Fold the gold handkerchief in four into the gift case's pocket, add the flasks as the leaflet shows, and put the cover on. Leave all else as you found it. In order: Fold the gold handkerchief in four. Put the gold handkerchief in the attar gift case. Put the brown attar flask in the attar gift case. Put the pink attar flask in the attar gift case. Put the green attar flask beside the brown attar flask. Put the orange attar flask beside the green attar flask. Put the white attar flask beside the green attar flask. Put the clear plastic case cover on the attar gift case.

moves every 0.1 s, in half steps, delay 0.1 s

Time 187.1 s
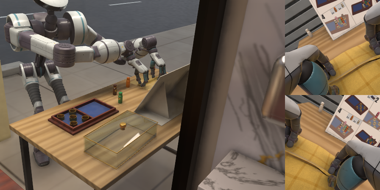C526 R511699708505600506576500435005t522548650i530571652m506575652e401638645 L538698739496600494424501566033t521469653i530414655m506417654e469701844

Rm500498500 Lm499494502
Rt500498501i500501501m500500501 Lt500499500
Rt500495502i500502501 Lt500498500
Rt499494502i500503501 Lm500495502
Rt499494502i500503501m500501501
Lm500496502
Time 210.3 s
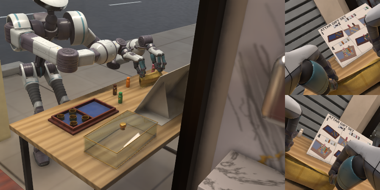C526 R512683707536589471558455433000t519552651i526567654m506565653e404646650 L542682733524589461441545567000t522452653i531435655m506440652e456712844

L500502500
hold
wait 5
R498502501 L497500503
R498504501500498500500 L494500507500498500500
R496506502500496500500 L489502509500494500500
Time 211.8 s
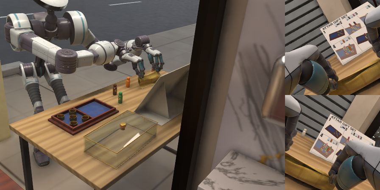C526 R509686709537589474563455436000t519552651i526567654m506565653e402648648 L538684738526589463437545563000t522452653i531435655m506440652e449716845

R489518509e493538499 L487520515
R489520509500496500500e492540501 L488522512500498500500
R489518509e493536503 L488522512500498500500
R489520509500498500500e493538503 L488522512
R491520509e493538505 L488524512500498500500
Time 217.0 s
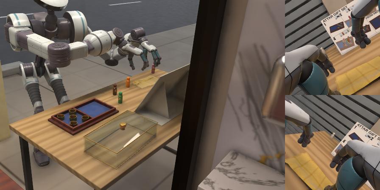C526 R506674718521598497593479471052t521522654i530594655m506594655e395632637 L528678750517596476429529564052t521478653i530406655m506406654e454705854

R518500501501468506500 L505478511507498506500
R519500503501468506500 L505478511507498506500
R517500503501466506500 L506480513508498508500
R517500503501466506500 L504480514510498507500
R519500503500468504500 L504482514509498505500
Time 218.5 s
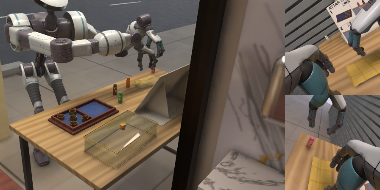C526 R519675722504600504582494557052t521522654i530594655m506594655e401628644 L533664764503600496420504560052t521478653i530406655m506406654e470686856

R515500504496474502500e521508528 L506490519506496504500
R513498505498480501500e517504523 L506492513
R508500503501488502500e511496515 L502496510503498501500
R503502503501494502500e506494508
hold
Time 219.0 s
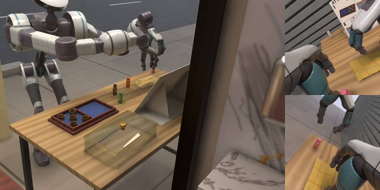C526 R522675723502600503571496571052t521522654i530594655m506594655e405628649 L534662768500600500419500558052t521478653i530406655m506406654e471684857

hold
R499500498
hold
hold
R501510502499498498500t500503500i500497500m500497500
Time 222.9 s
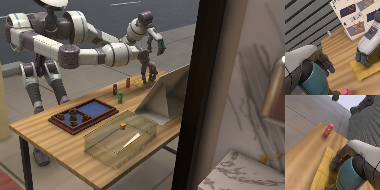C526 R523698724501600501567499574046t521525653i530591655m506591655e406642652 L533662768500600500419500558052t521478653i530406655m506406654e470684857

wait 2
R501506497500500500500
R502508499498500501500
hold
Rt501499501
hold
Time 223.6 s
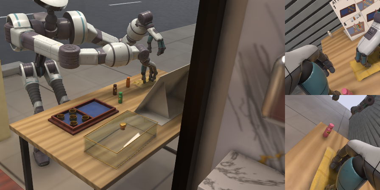C526 R523698724501600500567500575046t521524653i530591654m506591654e407642653 L533662768500600500419500558052t521478653i530406655m506406654e471684857

Ri499501500
hold
hold
Rm500501500
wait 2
Rt500503500i501497500m500496500
Rt500505500i501496500m500495500
Ri500496500m500495500
Rt500506500i500496500m500495500
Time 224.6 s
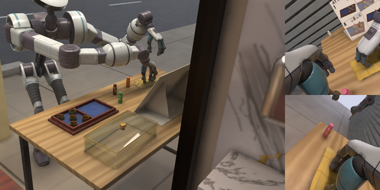C526 R523698724501600499567500575042t521526654i530588654m506588654e407641653 L533662768500600500419500558052t521478653i530406655m506406654e471684857

Rt500506500i500496500m500495500
Rt500506499i500496500m500495500
Rt500507499i500496500m500495500
Rt500507499i500496500m500495500
Rt500505500i500496500m500495500
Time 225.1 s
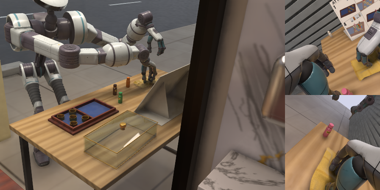C526 R523698724501600499567500575030t521531653i530583654m506580654e407641653 L533662768500600500419500558052t521478653i530406655m506406654e471684857

Rt500504500i500495500m500495500
Rt500504500i500495500m500495500
Rt500505500i500495500m500495500
Rt500505500i500495500m500495500
Rt500506500i500495500m500495500
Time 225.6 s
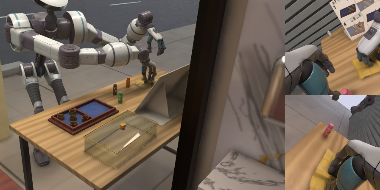C526 R523698724501600500567500575019t521535654i530576655m506572655e407641653 L533662768500600500419500558052t521478653i530406655m506406654e471684857

Rt500507500i500495500m500495500
Rt500508499i500495500m500495500
R502510499t500509499i500495500m500495500
Rt500509499i500494500m500495500
Ri500494500m500495500
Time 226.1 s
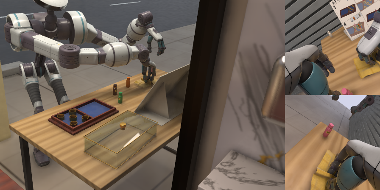C526 R523698724501600499567500575004t521542654i530568655m506565655e407641653 L533662768500600500419500558052t521478653i530406655m506406654e470684857

Rt501506500i500494500
Rt501507500i500494499
Rt501504499i500497499
Rt501512496i499491497m500496498
Rt502519494i499486495m501493497
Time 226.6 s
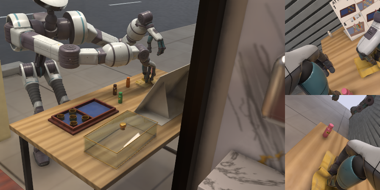C526 R523698724501600500567500575000t521545654i530564655m506562655e407641653 L533662768500600500419500558052t521478653i530406655m506406654e470684857

Rt503524492i499485494m501493496
Ri499485494
hold
hold
R501508497
R501506497
hold
hold
R501504497
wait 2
R500496500
R501492497
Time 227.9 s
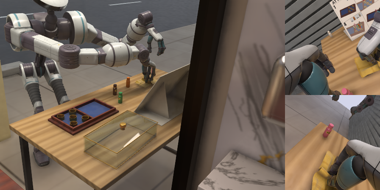C526 R523698724501600500567500575000t521546654i530563655m506561655e407641653 L534662768500600500419500558052t521478653i530406655m506406654e470684857

R501480497501502502500
R501470497
R500460500
R498458501
R498458501e502470499
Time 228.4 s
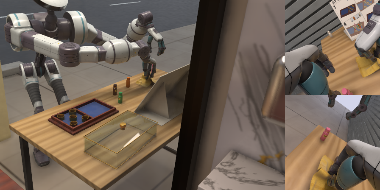C526 R523690724500600500567500574000t521546654i529563655m506561655e407638652 L534662768500600500419500558052t521478653i530406655m506406654e471684857

R501458502
R501458502
R500460500
R499460498
R501460497
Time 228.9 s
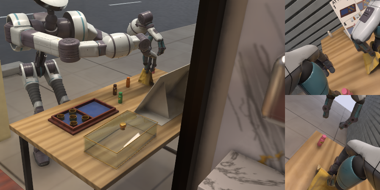C526 R523679724500600500567500574000t521546654i529563655m506561655e407631653 L534662768500600500419500558052t521478653i530406655m506406654e470684857

R500462500e501472502
R500468500e501462502
R500476500e498462501
R500484500e498472501
Re500484500
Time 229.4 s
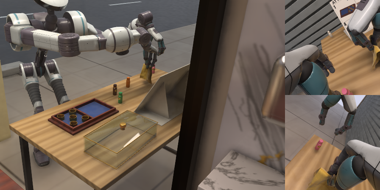C526 R523671724500600500567500574000t521546654i529563655m506561655e407623653 L534662768500600500419500558052t521478653i530406655m506406654e470684857

hold
hold
hold
hold
R500500500
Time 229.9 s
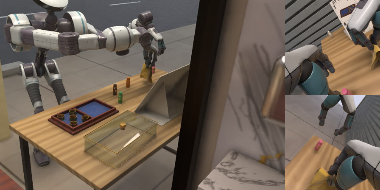C526 R523671724500600500567500574000t521546654i529563655m506561655e407623653 L534662768500600500419500558052t521478653i530406655m506406654e471684857

hold
hold
hold
hold
hold
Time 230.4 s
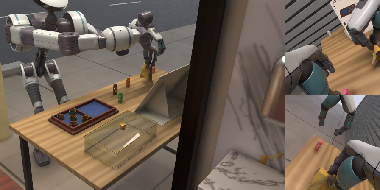C526 R523671724500600500567500574000t521546654i529563655m506561655e407623653 L534662768500600500419500558052t521478653i530406655m506406654e471684857

hold
hold
R497488497500502500500
R492474492502504499500
R489456485501506497500
R487448480501510497500
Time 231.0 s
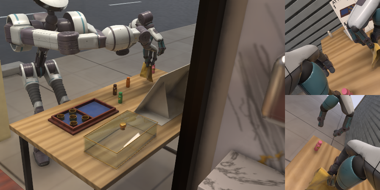C526 R522668723500600501569499573000t521546654i529563655m506561655e405620650 L534662768500600500419500558052t521478653i530406655m506406654e471684857

R477446468503516497500e466458463
R467452455505520496500e450458446
R461464443505524496500e442466438
R457480434505524496500e437472436
R459490428503524497500
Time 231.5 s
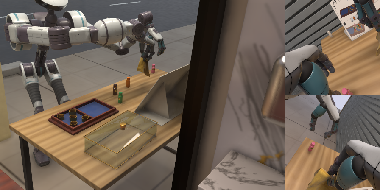C526 R514656712505600503580495560000t521546654i529563655m506561655e392611637 L533662768500600500419500558052t521478653i530406655m506406654e471684857

R459490426503524497500
R460494426503524497500
R462494423501524497500e436478454
R464494424502522499500e436476458
R464492424501522497500e437478462
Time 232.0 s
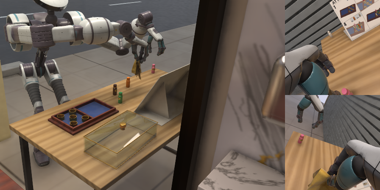C526 R504654693509600503591491541000t521546654i529563655m506561655e374605624 L534662768500600500419500558052t521478653i530406655m506406654e470684857

R463494422501522497500e435484463
R461498421501524497500e434484466
R464494424501524497500e436484469
R463496427501522497500e440488472
R463500427501522497500e440492474
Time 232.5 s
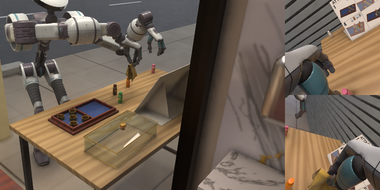C526 R494653673512599503597487521000t520546654i529563655m506561655e357601615 L534662768500600500419500558052t521478653i530406655m506406654e470684857

R462500423499522498500e439490477
R462504425499522498500e440492478
R463500427499522498500e443496479
R460500426499522498500e441498480
R459502422499520498500e439500481
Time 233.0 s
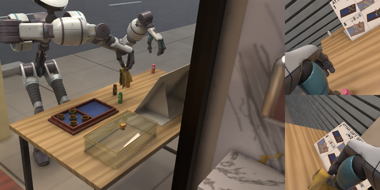C526 R484653653515599500599485501000t520546654i529563655m506561655e342600609 L534662768500600500419500558052t521478653i530406655m506406654e470684857

R457502423499518498500e438498484
R458500425499518498500e439498486
R459502428498520496500e442502487
R461500427498520496500e447504489
R460500426499520498500e448504490
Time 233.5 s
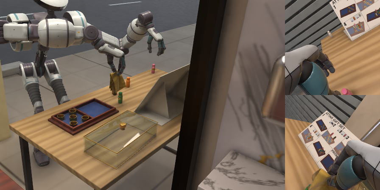C526 R473653633518598497597481484000t520546654i529563655m506561655e326601605 L534662768500600500419500558052t521478653i530406655m506406654e470684857

R462502425499520498500e450506491
R469502424498522496500e456504493
R474502422498524496500e465504496
R479504424497526497500e474506496
R487506427497526497500e486506498
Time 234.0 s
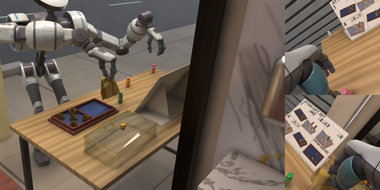C526 R465654612520598493591479465000t520546654i529563655m506561655e316603604 L533662768500600500419500558052t521478653i530406655m506406654e471684857

R502508431497528497500e504506498
R516514438497528497500e522510499
R525524452497526497500e530512500
R525540463497522497500e532520499
R521536473497516497500e526516499
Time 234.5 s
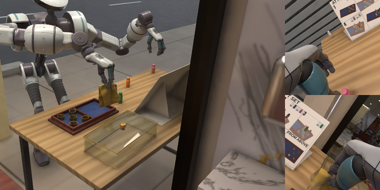C526 R467658596520597486580476445000t520546654i529563655m506561655e321605603 L534662768500600500419500558052t521478653i530406655m506406654e471684857

R513528481497510499500
R507512490
R502504499500502500500
R501500502
hold
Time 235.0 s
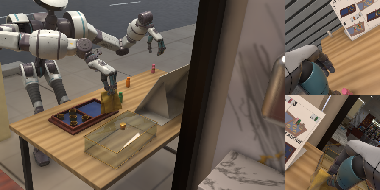C526 R469662593520597484576474440000t520546654i529563655m506561655e323607603 L534662768500600500419500558052t521478653i530406655m506406654e471684857

hold
hold
hold
hold
hold
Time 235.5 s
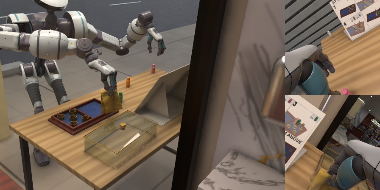C526 R469663593520597484576474440000t520546654i529563655m506561655e323607603 L534662768500600500419500558052t521478653i530406655m506406654e471684857

hold
hold
hold
hold
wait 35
R502504499499500498500
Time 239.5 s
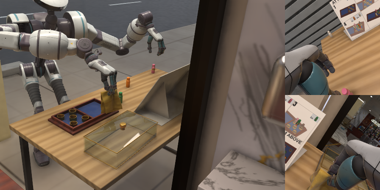C526 R469663593520597484576474440000t520546654i529563655m506561655e323607603 L534662768500600500419500558052t521478653i530406655m506406654e471684857

R505508498498500496500
R509514496496500495500
R511518495495500493500
R509526496495500493500
R507530495496500495500
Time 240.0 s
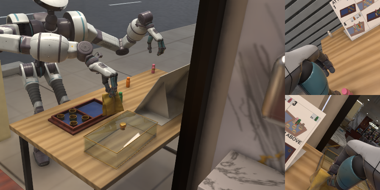C526 R472667592524595481575469441000t520546654i529563655m506561655e324612603 L534662768500600500419500558052t521478653i530406655m506406654e471684857

R503532497498500495500e501518497
R500532500498500496500
R497532503
R496530506499500498500
R491526509
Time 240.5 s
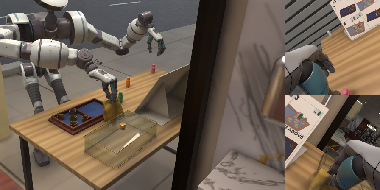C526 R472675592526594479574466441000t520546654i529563655m506561655e324617602 L534662768500600500419500558052t521478653i530406655m506406654e470684857

R483520512
R478512514
R475506518e481500497
R476504519e479496498
R477504521e479498498
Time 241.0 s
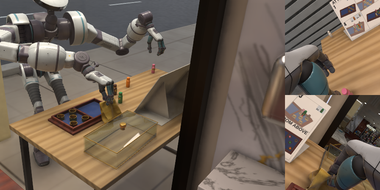C526 R466678596527594479573466441000t520546654i529563655m506561655e319619601 L534662768500600500419500558052t521478653i530406655m506406654e471684857

R476500519e479498498
R472506521e479502498
R474502520e479500498
R476500519e482498499
R474504520e482500499
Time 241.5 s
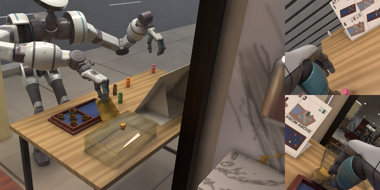C526 R460679601527594479573466441000t520546654i529563655m506561655e314619601 L534662768500600500419500558052t521478653i530406655m506406654e471684857

R476498519
R476504519
R476504519
R477502517
R480500515
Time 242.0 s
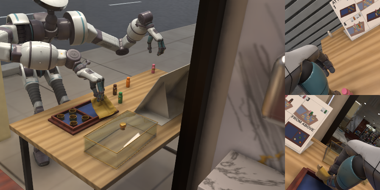C526 R453679606527594479573466441000t520546654i529563655m506561655e309620600 L534662768500600500419500558052t521478653i530406655m506406654e471684857

R486500513e489494500
R491500509
hold
R498502501
hold
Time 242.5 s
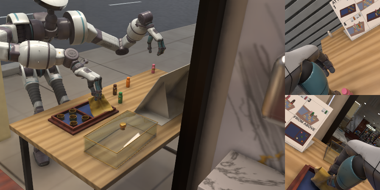C526 R451679608527594479574466441000t520546654i529563655m506561655e307619601 L534662768500600500419500558052t521478653i530406655m506406654e470684857

hold
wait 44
R496502502
R493502505500498500500
R490502507500494500500
R488504507500492500500
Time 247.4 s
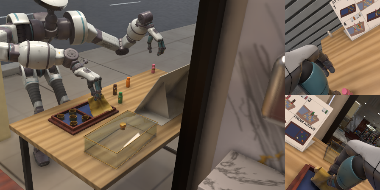C526 R450679609527594479574466442000t520546654i529563655m506561655e306619600 L534662768500600500419500558052t521478653i530406655m506406654e470684857

R486508508500492500500
R485510511500492500500
R484512514500490500500
R484516514500490500500
R484518514500490500500e480504500
